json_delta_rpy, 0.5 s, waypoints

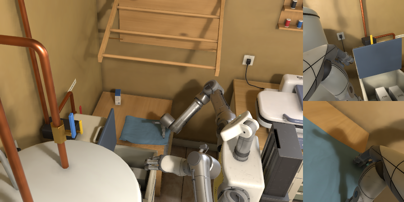R 446 -598 19, 4 -2 -100, 0 -100 2, 103, tips 9 -6 133, 25 112 135, 6 113 135, -12 113 131. L 389 166 555, 34 -40 -85, -94 -12 -32, 104, tips 9 10 133, 25 -112 135, 6 -113 135, -11 -113 131. Camera 330 1039 1595, 10 -77 -63, -99 -16 4

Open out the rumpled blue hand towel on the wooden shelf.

{"right": {"position": {"x": 28.0, "y": 2.3, "z": 57.0}, "rotation": {"roll": 1.6, "pitch": 0.9, "yaw": 8.6}, "grip": 1.00, "thumb": {"thumb_x": -1.0, "thumb_y": -3.6, "thumb_z": 0.1}, "index": {"index_x": -0.1, "index_y": -0.6, "index_z": 0.7}, "middle": {"middle_x": 0.4, "middle_y": 0.3, "middle_z": 0.2}}, "left": {"position": {"x": -0.1, "y": -0.3, "z": 0.1}, "rotation": {"roll": -0.1, "pitch": 0.0, "yaw": 0.0}}}
